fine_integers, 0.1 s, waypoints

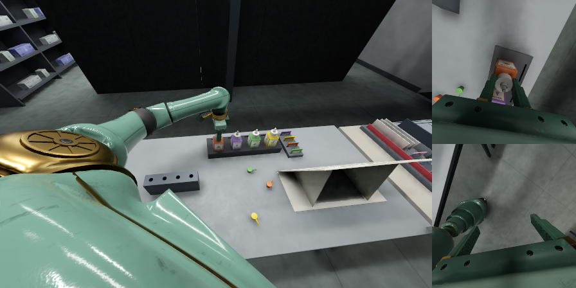R 200 -584 439, 0 0 -100, 0 -100 0, 110. L 496 356 130, 0 1 -100, 67 75 1, 32. Base. Head 39 49. Camera 106 49 636, 51 42 -75, 63 -77 0
19964,-58381,43879,31408,-1,-45,11000,49633,35575,12997,-11178,-29290,-175,3243,0,0,0,6862,8507

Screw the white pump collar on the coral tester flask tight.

19933,-58290,43926,31400,1,-7,11000,49674,35667,12971,-11114,-29276,-277,31,65,-4,-6,6679,8463
